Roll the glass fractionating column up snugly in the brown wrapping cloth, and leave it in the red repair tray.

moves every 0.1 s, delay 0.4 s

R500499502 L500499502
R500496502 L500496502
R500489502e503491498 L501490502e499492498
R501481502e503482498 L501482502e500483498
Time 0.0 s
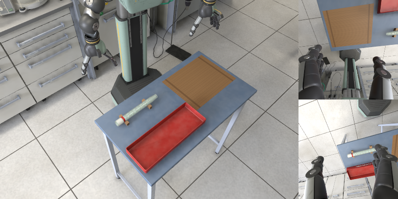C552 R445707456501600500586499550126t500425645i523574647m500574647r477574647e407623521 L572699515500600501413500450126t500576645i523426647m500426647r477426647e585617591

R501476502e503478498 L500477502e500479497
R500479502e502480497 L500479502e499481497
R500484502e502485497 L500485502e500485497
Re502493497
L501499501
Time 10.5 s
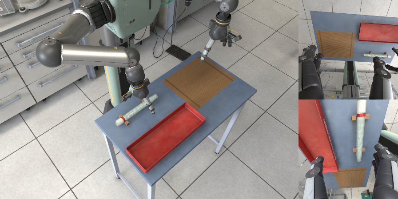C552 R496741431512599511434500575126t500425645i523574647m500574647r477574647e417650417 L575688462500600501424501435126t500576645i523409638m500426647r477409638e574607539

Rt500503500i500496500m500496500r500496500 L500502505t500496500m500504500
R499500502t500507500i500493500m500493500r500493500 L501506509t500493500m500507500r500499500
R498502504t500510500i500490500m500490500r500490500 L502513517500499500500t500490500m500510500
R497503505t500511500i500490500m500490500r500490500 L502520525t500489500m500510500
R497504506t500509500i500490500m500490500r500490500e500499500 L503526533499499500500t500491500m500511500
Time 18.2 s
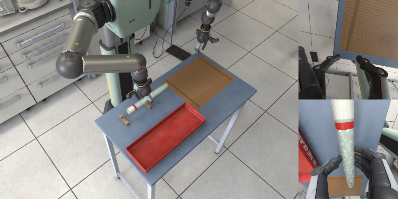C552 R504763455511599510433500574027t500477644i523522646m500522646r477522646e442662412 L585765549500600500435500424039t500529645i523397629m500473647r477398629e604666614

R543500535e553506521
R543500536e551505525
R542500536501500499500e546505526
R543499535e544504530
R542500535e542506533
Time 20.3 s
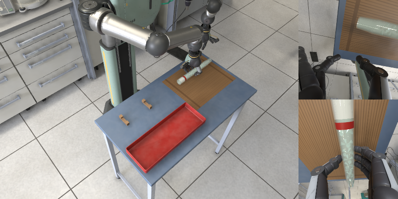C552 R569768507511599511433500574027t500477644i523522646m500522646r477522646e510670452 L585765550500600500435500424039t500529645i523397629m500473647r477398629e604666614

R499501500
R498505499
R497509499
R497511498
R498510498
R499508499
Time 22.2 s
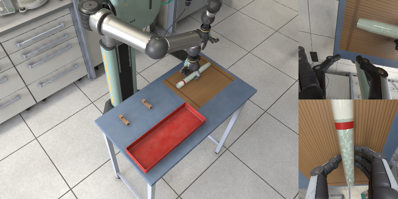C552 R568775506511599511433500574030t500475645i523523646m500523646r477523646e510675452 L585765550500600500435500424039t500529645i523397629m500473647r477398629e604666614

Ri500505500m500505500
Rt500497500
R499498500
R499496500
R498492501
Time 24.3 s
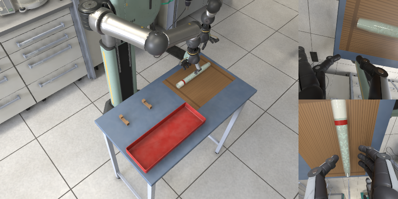C552 R566764508511599511433500574065t500459648i523548650m500541650r477547649e509668451 L585765550500600500435500424039t500529645i523397629m500473647r477398629e604666614

Rt500491497i500508493r500508494
Rt500495499m500501500
R497499500499499500500t500506499m500496500r500508493
R495499499499497500500t500512500m500492500
R493499499499493500500m500490500
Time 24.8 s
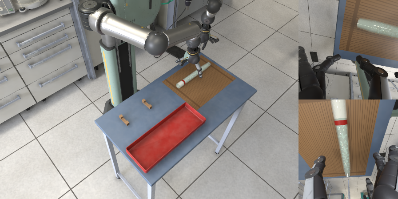C552 R566764508511599511433500574126t500427646i523600630m500574647r477595636e509668451 L585765550500600500435500424039t500529645i523397629m500473647r477398629e604666614

R490499498499489500500t500509499m500490500
R487499497499486500500t500508500m500490500e497492496
R485499497498483500500t500507500m500489500 L498499499
R484499497498482500500t500506500m500489500
R483499497498481500500t500506500m500489500
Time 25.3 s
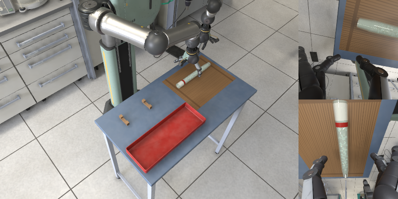C552 R564764507510599510426501567109t500437645i523602629m500563647r477600632e509667450 L585765550500600500435500424039t500529645i523397629m500473647r477398629e604666614

R483499497498481500500t500506500m500489500 L499499500
R483499497498481500500t500507499m500489500 L499499499
R483499497498481500500t500508499m500488500
R483499497498481500500t500508500m500488500
R483499497497482500500t500508500m500488500 L498499500
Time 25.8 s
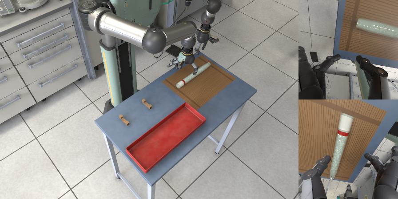C552 R556764506507599509408503539084t500445646i523602629m500547647r477600631e507663448 L584765549500600500435500424039t500529645i523397629m500473647r477398629e605667614

R483499497497482500500t500509500m500495500
R483499497498481501500t500509500m500495500 L498498499
R483500497498481501500t500509500
R483499497498481500500t500510500e500491502
R483499497498481500500t500501499m500497499r500502498e499488501
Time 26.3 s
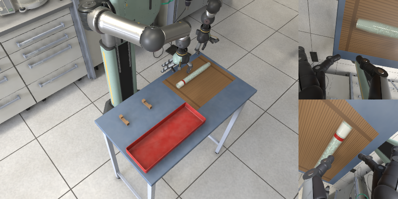C552 R547763504504600506400504504058t500456645i523602629m500531647r477600631e505658446 L584765549500600500435500424039t500529645i523397629m500473647r477398629e605666614

R483499497498482500500t500505499i500499502m500490498r500501499e499491501
R483500497497482500500t500502500i500501500m500499500r500502498
R484500497498482500500t500505500 L499500499
R485502498498484501500t500504500 L499502499
R489504498498488500500r500504496 L498504499
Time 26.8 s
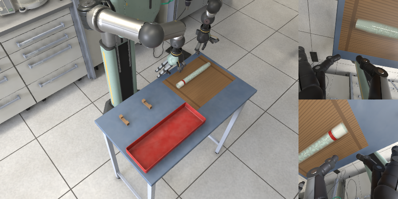C552 R538764502501600503405502469044t500465645i523602629m500526646r477600632e504653446 L584764549500600500435500424039t500529645i523397629m500473647r477398629e605666613

R492508499499492500500t500502500 L498507500
R494510500500496500500m500501500 L499509501e502507497
R497510500500498500500r500503498 L499510500e501508499
R499508500 L499508500
R499506500 L499505500
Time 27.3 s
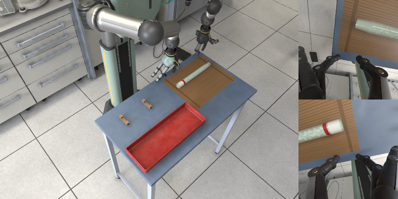C552 R532766501500600500416500445040t500469645i523602630m500527647r477600631e504652446 L584766548500600500434500424039t500529645i523397629m500473647r477398629e606666612

R498503500 L498502500
L498500500
hold
hold
R499501501 L499501500
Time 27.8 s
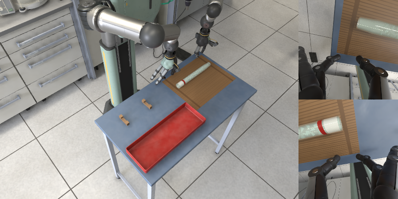C552 R532770501500600500417500444040t500470645i523602630m500528647r477602629e505655447 L584771548500600500434500424039t500529645i523397629m500473647r477398629e606668611

R499504501 L499503500
R499508501 L499506500
R499510501 L499509500
R499510501 L499509499e501506497
R499508500500501500500 L499508499e501506498
R499506500 L498506500e500505498
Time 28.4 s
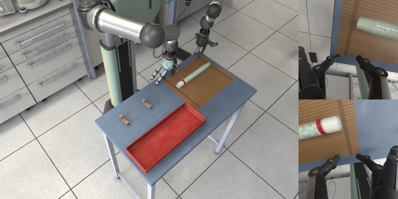C552 R532771501500600500417500444040t500470645i523602630m500528647r477603629e506657447 L584772548500600500434499424039t500529645i523397629m500473647r477398629e606669611

R498505500 L498504500
R498504500 L499503500
R499502500 L499502500
hold
hold
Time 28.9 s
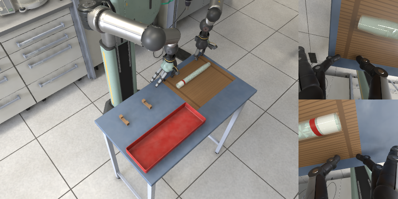C552 R532776501500600500417500445040t500470645i523602630m500528647r477603629e507660448 L584777548499600500434500424039t500529645i523397629m500473647r477398629e607671609

Rt500501500m500499500 L498501499t500499500m500501500
R500501501t500504500m500496500 Lt500496500m500504500
R501501501 L497501498t500496500
R501501502t500504500m500496500 L497501498t500496500
R501501502t500504500m500496500 L497501498t500496501m500504501
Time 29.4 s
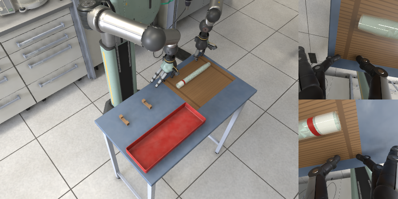C552 R532777501500600500417500445040t500470645i523602630m500528646r477603629e507660448 L584777548500600500435500424039t500529645i523397629m500473646r477398629e607671609

R501501501t500504501m500496501 L497501498t500496501
R501501501t500504501 L497501498t500496501m500504501
R501501501t500504501m500496501 L497501498t500495500m500504500
R501501501t500505500m500495500 Lt500495500m500505500
Rt500505500m500495500 L498502499t500495500m500505500
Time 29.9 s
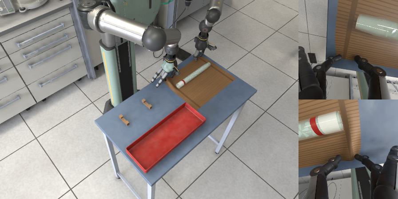C552 R533777502500600500417500445029t500476644i523602630m500522646r477603629e507661449 L583777547500600500434499424028t500524645i523397629m500478646r477398629e607671608

Rt500505500m500495500 Lt500495500m500504500
Rt500505500m500495500 Lt500495500m500504500
R498501500t500505500m500495500 L499501501t500495500m500504500
Rt500505500m500495500 Lm500504500
Rt500505500m500495500 Lt500495500m500504500
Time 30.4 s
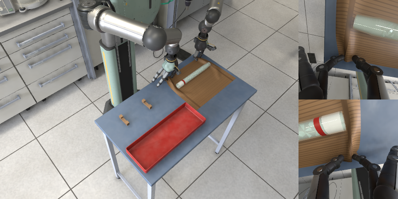C552 R534777503500600500417500445017t500481645i523602630m500516646r477603629e508661449 L583777546499600499434499425016t500518645i523397629m500484646r477398629e608671607

Rt500505500m500495500 Lt500501500m500504500
Rt500501500m500495500 L499501501501500499500t500501500m500504500
Rm500495500 Lm500504500
Rm500495500 Lm500504500
Rm500495500 Lm500504500
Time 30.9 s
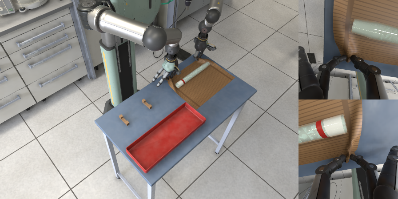C552 R534777503501600500417501445006t500486645i523602630m500509647r477603629e508661449 L582777546499600499434499425007t500514645i523397629m500489646r477398629e608671607

Rt500501500m500497500 Lm500504500
Rt500507498i500499500m500493497r500498501 Lm500504500
R498497499t500512495i500497503m500486492r500494505 L500497501m500504500
R498493498t500515494i500494505m500481489r500494505 L500493501t500499500m500502499
R499490498i500493505r500494505 L500490500t500493497i500504503m500509495r500503503
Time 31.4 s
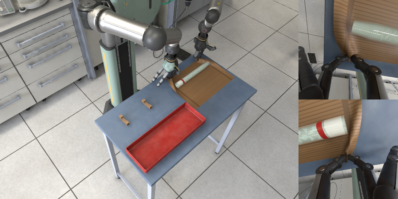C552 R534777503501600500417501445000t500485645i523602630m500503647r477603629e508661449 L582777546500600500434500425002t500515645i523397629m500495646r477398629e608671606

R499489498t500515494i500493505r500494505 L500488500t500488495i500506505m500515491r500505504
R499490499i500493505r500493505 L500489499t500486494i500506505m500518490r500506505
R499491499i500493504r500493504 L500491499i500506505r500506505
Ri500493504r500493504 Li500506505r500506505
Ri500495503r500493504 Lt500487495i500507505r500507505
